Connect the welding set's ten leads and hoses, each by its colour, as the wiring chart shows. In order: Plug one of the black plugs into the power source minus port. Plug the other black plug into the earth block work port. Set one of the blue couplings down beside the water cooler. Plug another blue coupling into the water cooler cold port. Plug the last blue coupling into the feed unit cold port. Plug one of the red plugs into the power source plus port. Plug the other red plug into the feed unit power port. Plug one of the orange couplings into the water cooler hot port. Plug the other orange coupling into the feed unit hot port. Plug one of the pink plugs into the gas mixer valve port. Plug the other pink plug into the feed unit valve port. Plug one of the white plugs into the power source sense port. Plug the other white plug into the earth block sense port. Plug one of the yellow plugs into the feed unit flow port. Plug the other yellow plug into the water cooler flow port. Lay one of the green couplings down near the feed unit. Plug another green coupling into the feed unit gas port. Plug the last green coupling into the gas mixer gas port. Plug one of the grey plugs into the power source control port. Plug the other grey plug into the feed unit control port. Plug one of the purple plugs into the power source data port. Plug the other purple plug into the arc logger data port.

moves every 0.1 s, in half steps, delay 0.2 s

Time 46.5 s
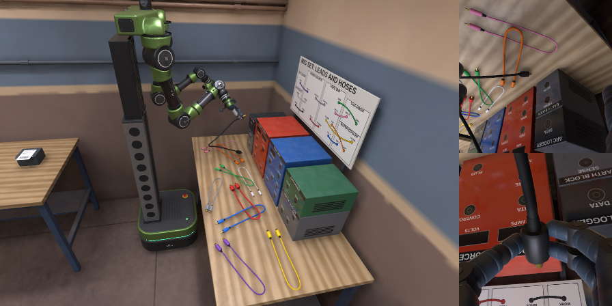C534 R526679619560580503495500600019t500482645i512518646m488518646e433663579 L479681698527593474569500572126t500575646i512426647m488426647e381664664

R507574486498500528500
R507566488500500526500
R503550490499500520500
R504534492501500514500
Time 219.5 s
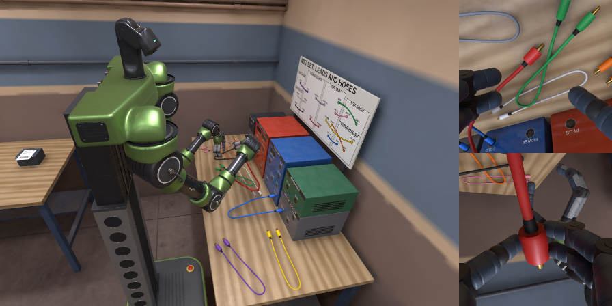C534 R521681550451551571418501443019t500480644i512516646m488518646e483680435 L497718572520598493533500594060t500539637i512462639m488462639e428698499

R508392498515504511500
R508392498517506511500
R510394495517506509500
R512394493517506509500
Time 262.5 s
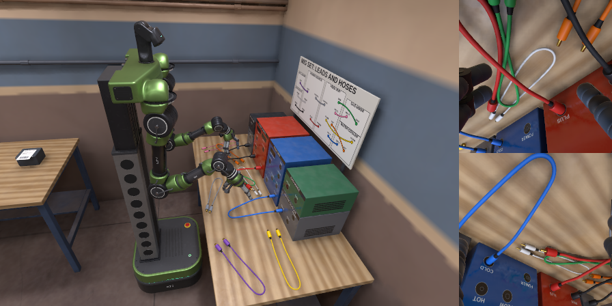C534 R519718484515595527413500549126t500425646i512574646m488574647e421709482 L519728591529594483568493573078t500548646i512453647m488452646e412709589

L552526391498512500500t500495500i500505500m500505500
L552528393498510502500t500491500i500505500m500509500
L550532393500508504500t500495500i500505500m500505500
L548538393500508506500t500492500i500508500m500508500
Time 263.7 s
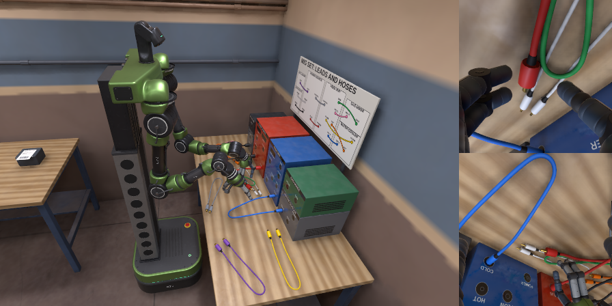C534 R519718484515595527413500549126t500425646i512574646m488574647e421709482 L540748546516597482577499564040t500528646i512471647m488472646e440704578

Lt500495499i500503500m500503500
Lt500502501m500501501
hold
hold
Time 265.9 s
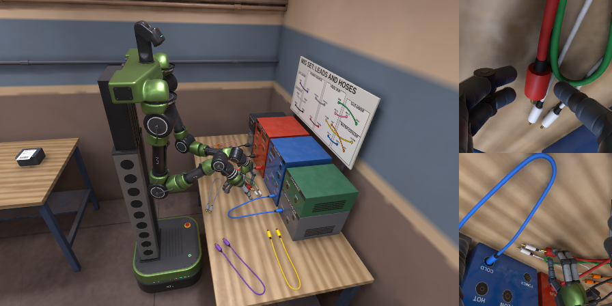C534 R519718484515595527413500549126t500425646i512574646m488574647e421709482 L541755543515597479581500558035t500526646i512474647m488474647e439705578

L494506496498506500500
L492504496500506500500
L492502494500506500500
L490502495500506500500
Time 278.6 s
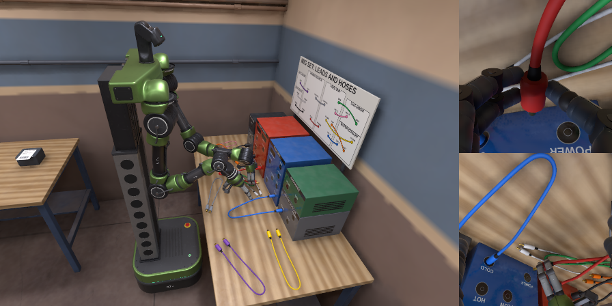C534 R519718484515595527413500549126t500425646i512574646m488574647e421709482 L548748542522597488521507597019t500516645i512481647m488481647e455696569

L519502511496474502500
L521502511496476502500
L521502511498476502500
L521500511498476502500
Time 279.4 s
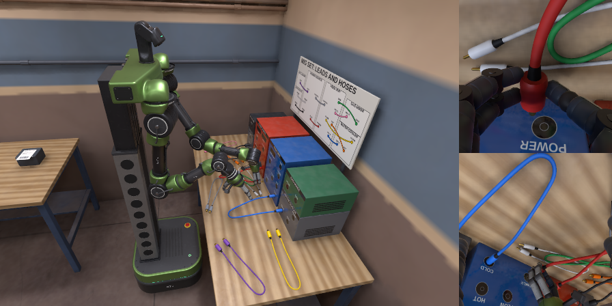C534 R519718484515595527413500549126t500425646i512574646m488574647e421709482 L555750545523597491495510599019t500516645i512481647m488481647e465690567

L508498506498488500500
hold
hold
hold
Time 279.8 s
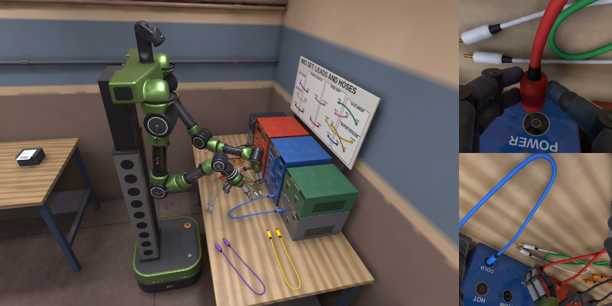C534 R519718484515595527413500549126t500425646i512574646m488574647e421709482 L558750546523597492486512598019t500516645i512481647m488481647e467688566

hold
hold
L498498502500500502500
L502498504
L504498506498498504500
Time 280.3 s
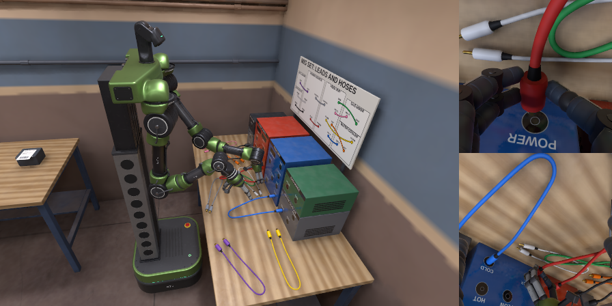C534 R519718484515595527413500549126t500425646i512574646m488574647e421709482 L558750546523597492486512598019t500516645i512481647m488481647e468688566

L506498506498498504500
L506498508498498504500
L506498508500500504500
L506496506
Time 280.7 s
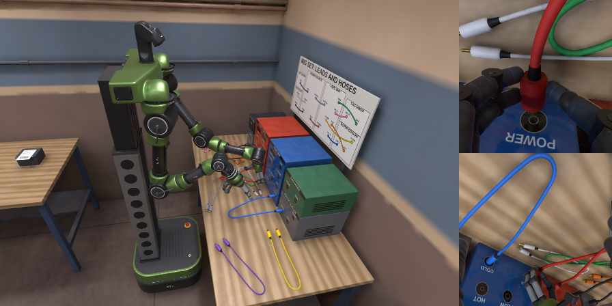C534 R519718484515595527413500549126t500425646i512574646m488574647e421709482 L559750547521597492485512598019t500516645i512481647m488481647e470686566

L504498504500500502500
L502498504
hold
L500496502
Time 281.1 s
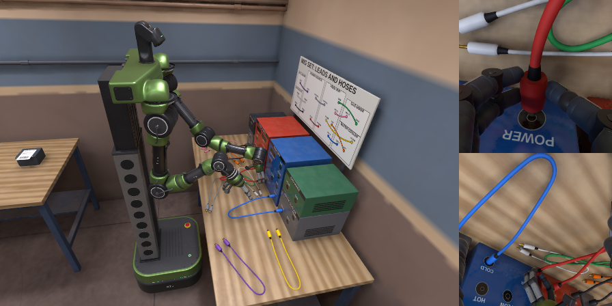C534 R519718484515595527413500549126t500425646i512574646m488574647e421709482 L560750547520598492485511598019t500516645i512481647m488481647e471684566

L502496502
hold
L502498502
L502498502
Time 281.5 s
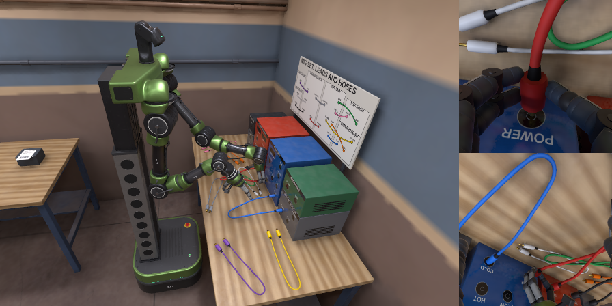C534 R519718484515595527413500549126t500425646i512574646m488574647e421709482 L561750548520598492485511598019t500516645i512481647m488481647e472684566

L504498502
hold
L506498504
L508498504
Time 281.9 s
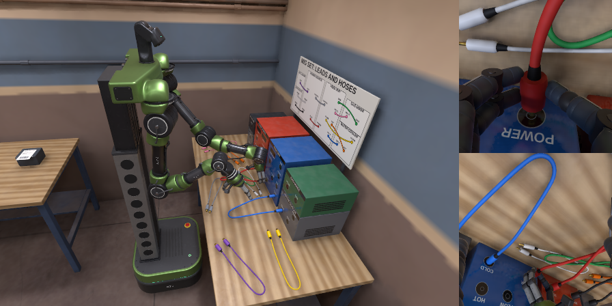C534 R519718484515595527413500549126t500425646i512574646m488574647e421709482 L561750548519598492485511598019t500516645i512481647m488481647e472683566

L510498503
L498498502
hold
hold
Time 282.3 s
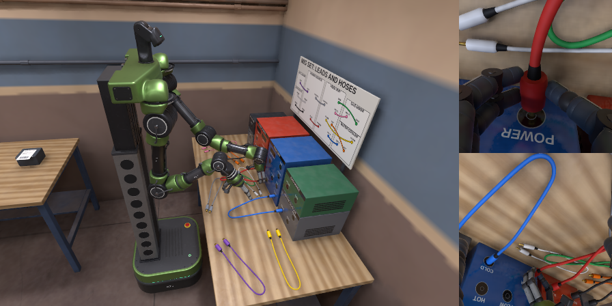C534 R519718484515595527413500549126t500425646i512574646m488574647e421709482 L561750548519598491485511598019t500516645i512481647m488481647e473683566

hold
hold
hold
L498496500
L496496500
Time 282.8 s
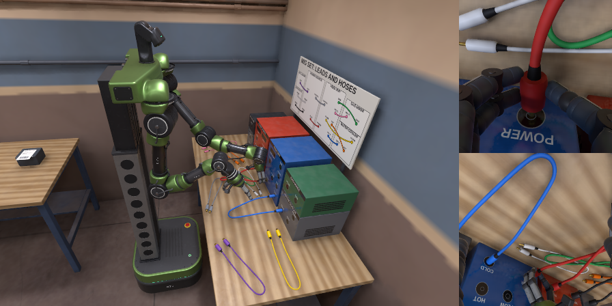C534 R519718484515595527413500549126t500425646i512574646m488574647e421709482 L561750548520598491485512598019t500516645i512481647m488481647e472684566

L494494500
L494494498
hold
hold
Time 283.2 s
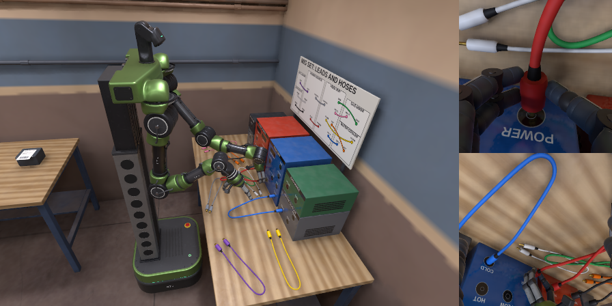C534 R519718484515595527413500549126t500425646i512574646m488574647e421709482 L561750548520598492485512598019t500516645i512481647m488481647e472684566

L498498502
L500498502
L502498502
L502498502
L502498502
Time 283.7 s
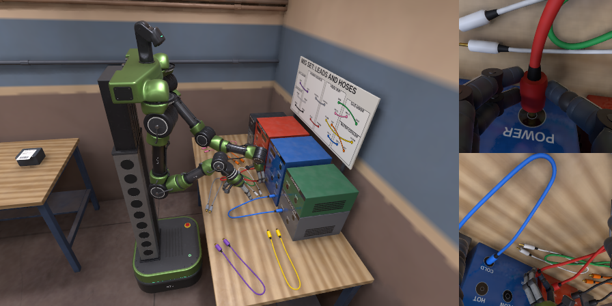C534 R519718484515595527413500549126t500425646i512574646m488574647e421709482 L560749548520598492485511598019t500516645i512481647m488481647e472684566

L502498502
L504498502
hold
L504498502
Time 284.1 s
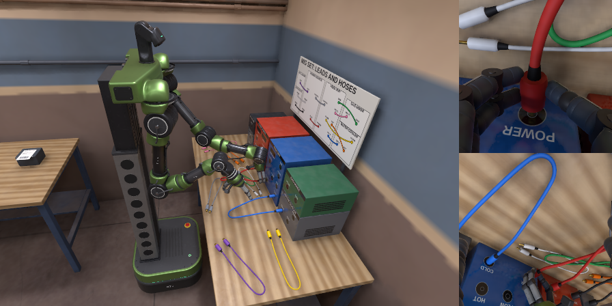C534 R519718484515595527413500549126t500425646i512574646m488574647e421709482 L561749548520598492485511598019t500516645i512481647m488481647e473683566

L504498502t500474488
L504498502
L506498504
hold
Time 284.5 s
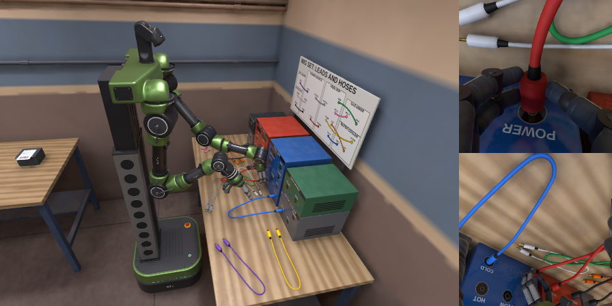C534 R519718484515595527413500549126t500425646i512574646m488574647e421709482 L562749548520598492485511598019t500516645i512481647m488481647e473682566

L506498504
L508498504
hold
L508498502
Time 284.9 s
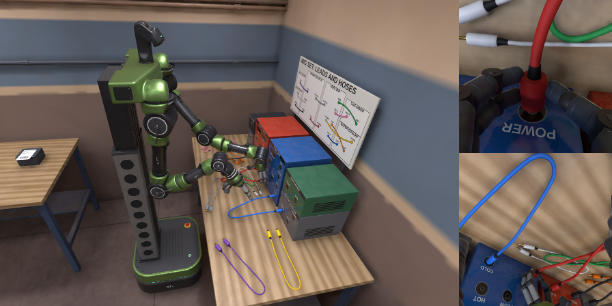C534 R519718484515595527413500549126t500425646i512574646m488574647e421709482 L563750548520598492485511598019t500516645i512481647m488481647e474682566

L506498502
L508498504
hold
L508498504
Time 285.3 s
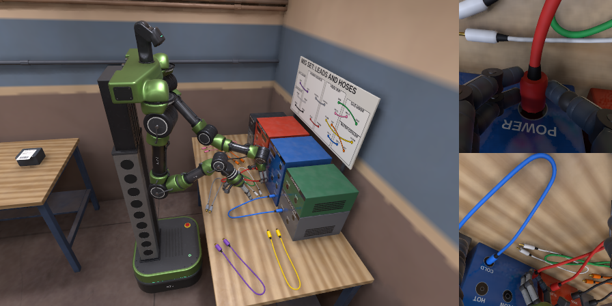C534 R519718484515595527413500549126t500425646i512574646m488574647e421709482 L564750548520598492485511598019t500516645i512481647m488481647e475681566

L510498503
L500498502500500500500
hold
hold
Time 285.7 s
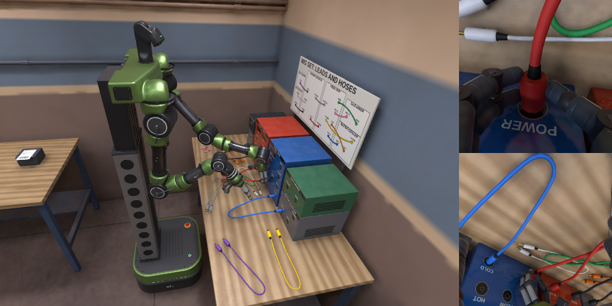C534 R519718484515595527413500549126t500425646i512574646m488574647e421709482 L564750548519598492485511598019t500516645i512481647m488481647e476680565

hold
hold
hold
hold
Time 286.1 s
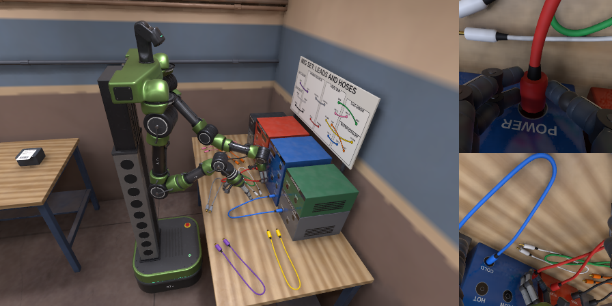C534 R519718484515595527413500549126t500425646i512574646m488574647e421709482 L564750548519598492486511598019t500516645i512481647m488481647e476680566

L500498502500498500500
L502498502
hold
L504496502
L506496504
L508496504
hold
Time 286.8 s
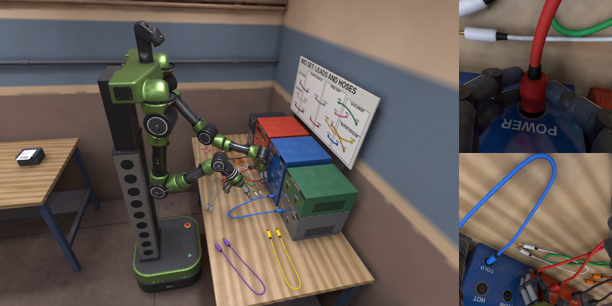C534 R519718484515595527413500549126t500425646i512574646m488574647e421709482 L564750548519598492485511598019t500517645i512481647m488481647e476680565

L510498503
hold
L512498505
hold
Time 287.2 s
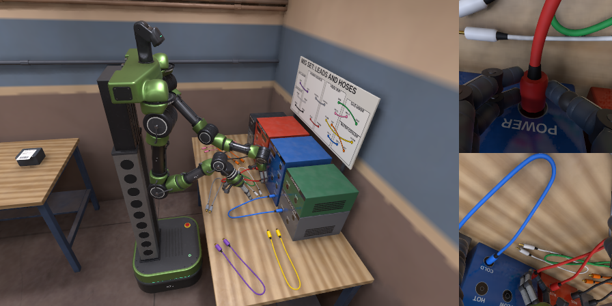C534 R519718484515595527413500549126t500425646i512574646m488574647e421709482 L564750548519598492485511598019t500517645i512481647m488481647e477679565

L512496505
L514496505
L514498505
L514498505
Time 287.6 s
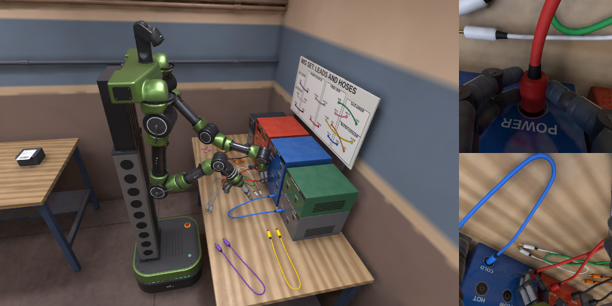C534 R519718484515595527413500549126t500425646i512574646m488574647e421709482 L564750548518598492485511598019t500517645i512481647m488481647e477678565

L512498505
L512498505
hold
hold
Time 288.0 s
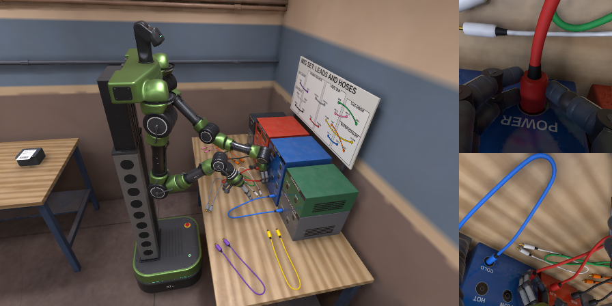C534 R519718484515595527413500549126t500425646i512574646m488574647e421709482 L565750548518598492485511598019t500516645i512481647m488481647e478677565

Lt500473486
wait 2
L508498506
L506498504
L504498504
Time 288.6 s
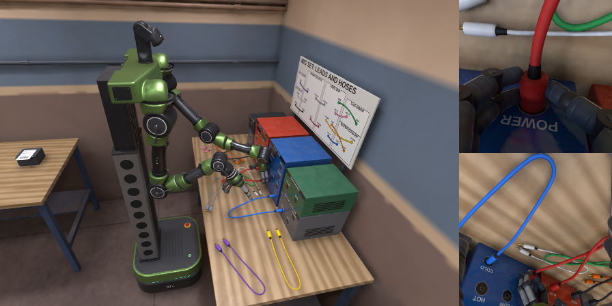C534 R519718484515595527413500549126t500425646i512574646m488574647e421709482 L565750548518598492485511598019t500516645i512481647m488481647e478677565

L502498504
L500498502
L498498502
L496498502
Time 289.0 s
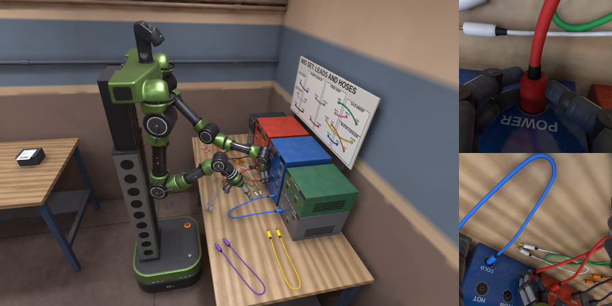C534 R519718484515595527413500549126t500425646i512574646m488574647e421709482 L565750548519598492485511598019t500516645i512481647m488481647e478678565

L496498502
L494498500
L492496500
hold
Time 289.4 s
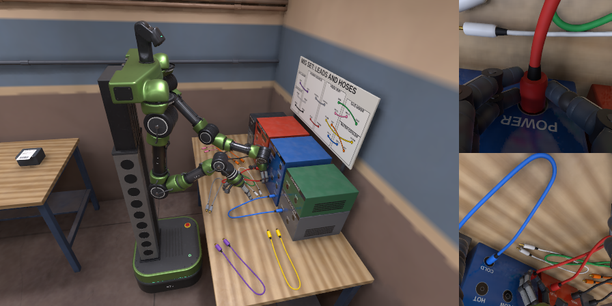C534 R519718484515595527413500549126t500425646i512574646m488574647e421709482 L565749548519598492485511598019t500516645i512481647m488481647e477679565

L492498500
hold
hold
hold
L496496502
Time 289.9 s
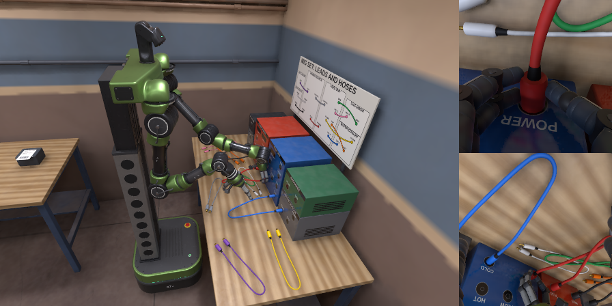C534 R519718484515595527413500549126t500425646i512574646m488574647e421709482 L565749548520598492485511598019t500516645i512481647m488481647e476680565

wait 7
L496498502500500500500t500481492i500516495m500517494
Lt500494498i500505499m500505499
Lt500501500i500499500m500499500
Lt500502500i500498500m500498500
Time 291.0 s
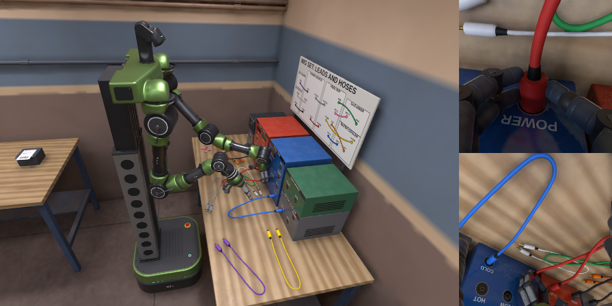C534 R519718484515595527413500549126t500425646i512574646m488574647e421709482 L565749548520598492485511598019t500517645i512480647m488480647e476679565

Lt500503500i500497500m500497500
Lt500504500i500496500m500496500
L498498500t500507500i500495499m500495499
Li500497499m500497499
hold
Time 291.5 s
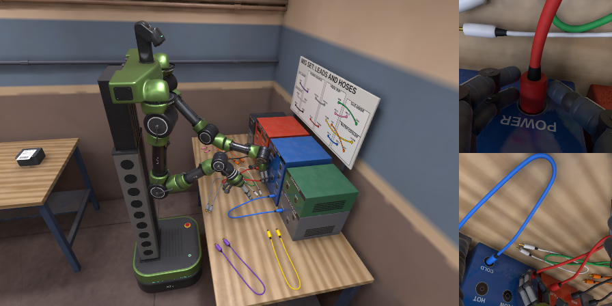C534 R519718484515595527413500549126t500425646i512574646m488574647e421709482 L565749549519598492485511598028t500521645i512476647m488476648e476679565

hold
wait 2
L492490502500500498500
L486482501t500502500i500499500m500499500
L480462501500500496500
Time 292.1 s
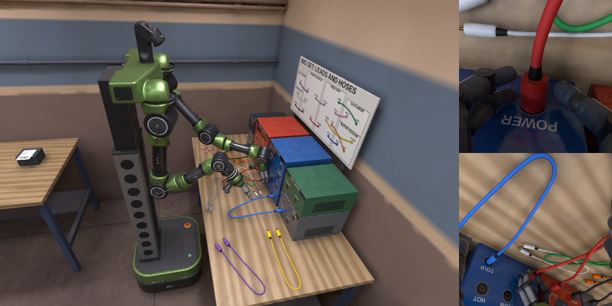C534 R519718484515595527413500549126t500425646i512574646m488574647e421709482 L565749548519598492485511598035t500526645i512474646m488474647e476680565

L476446501502500494500t500503500i500498500m500498500
L468438504502510494500m500498500
L464440504504520494500t500503500i500497500m500497500
L464456506504528498500
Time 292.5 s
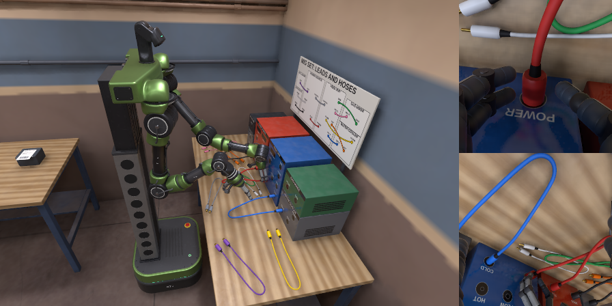C534 R519718484515595527413500549126t500425646i512574646m488574647e421709482 L562743548522597492485511598038t500528645i512473646m488473647e471685567

L466472508504534500500t500502500i500497500m500497500
L470486508504536500500
L472492508502538502500t500502500i500497500m500497500
L474494507502538502500i500498500m500498500
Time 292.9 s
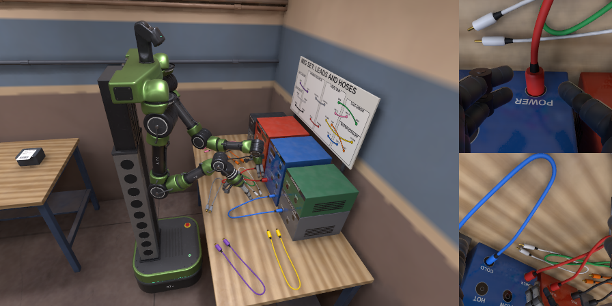C534 R519718484515595527413500549126t500425646i512574646m488574647e421709482 L557737549522597491501509600044t500531645i512470646m488470647e464691569

L474494507502538502500t500503500i500497500m500498500
L474496505504538500500i500498500
L474494505504538500500t500503500i500497500m500497500
L472494506504538500500i500498500m500498500
